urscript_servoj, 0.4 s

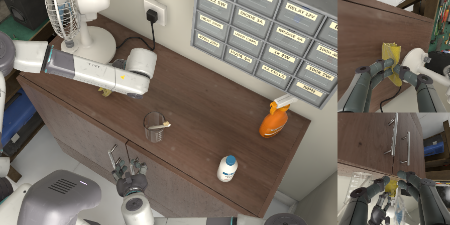R joints 90 25 -123 134 -6 -67 -4, 406 110 826, 57 59 -57, -77 63 -13, 15, tips 0 -17 145, 12 15 146, -12 16 146. L joints 126 37 -125 107 86 -96 -29, 616 313 896, 3 57 -82, 5 82 57, 0, tips 0 7 143, 12 -8 144, -12 -8 145. Torso joints 169. Camera 118 -215 1950, 41 25 -88, 53 -85 1
servoj([1.5735, 0.4367, -2.1455, 2.3471, -0.0981, -1.1626, -0.0669]) # right
rq_move(224) # right
set_thumb([0.000, -0.017, 0.145]) # right
set_index([0.012, 0.015, 0.146]) # right
set_middle([-0.012, 0.016, 0.146]) # right
servoj([2.2064, 0.6407, -2.1875, 1.8621, 1.4926, -1.6772, -0.5022]) # left
rq_move(255) # left
set_thumb([0.000, 0.007, 0.143]) # left
set_index([0.012, -0.008, 0.144]) # left
set_middle([-0.012, -0.008, 0.145]) # left
set_torso([0.169])

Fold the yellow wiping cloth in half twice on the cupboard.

servoj([1.5749, 0.4370, -2.1444, 2.3485, -0.0962, -1.1639, -0.0677]) # right
set_thumb([0.000, -0.017, 0.146]) # right
set_index([0.012, 0.016, 0.147]) # right
set_middle([-0.012, 0.017, 0.146]) # right
servoj([2.2831, 0.7885, -2.2310, 1.9064, 1.4434, -1.6896, -0.6135]) # left
set_thumb([0.000, 0.004, 0.142]) # left
set_index([0.012, -0.007, 0.144]) # left
set_middle([-0.012, -0.006, 0.144]) # left
